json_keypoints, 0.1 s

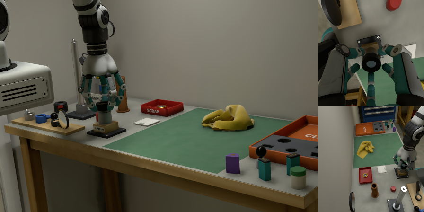R 487 209 91, 0 0 -100, 51 -86 0, 59, tips 0 -37 147, 36 -12 147, 22 31 147, -22 30 146, -36 -12 147. Base. Camera -351 -1066 469, 61 75 -25, 76 -65 -8
{"arm": {"points": [487.0, 209.0, 211.2, 467.1, 243.2, 91.2, 507.3, 175.2, 91.1], "thumb": [0.0, -37.5, 146.6], "index": [36.1, -11.7, 146.7], "middle": [22.2, 30.7, 146.7], "ring": [-21.7, 30.3, 146.3], "little": [-36.0, -11.9, 146.8]}, "base": [0.0, 0.0, 0.000]}

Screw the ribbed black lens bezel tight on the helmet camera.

{"arm": {"points": [487.4, 209.2, 211.3, 454.2, 230.8, 91.3, 520.6, 187.7, 91.2], "index": [36.9, -11.7, 146.7], "middle": [22.3, 30.8, 146.7], "ring": [-21.7, 30.4, 146.3], "little": [-36.2, -12.1, 146.8]}}
